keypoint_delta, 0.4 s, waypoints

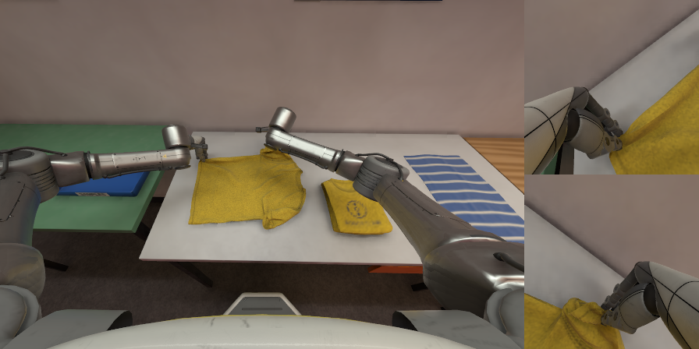R 57 561 651, 0 100 2, 1 -2 100, 1, tips 17 40 135, 25 56 136, 6 58 136, -12 52 132. L -269 586 587, 0 100 1, -1 1 -100, 0, tips 17 -41 135, 26 -56 136, 7 -56 137, -11 -52 132. Base. Head 0 50. Camera 1450, 0 77 64, 100 0 0

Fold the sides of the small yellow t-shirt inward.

R502480465500500510500499501t503526490i497485494m499492496r500501500 L500494484501500506501499506t503475490i496514494m499510494r500500500 B500500500
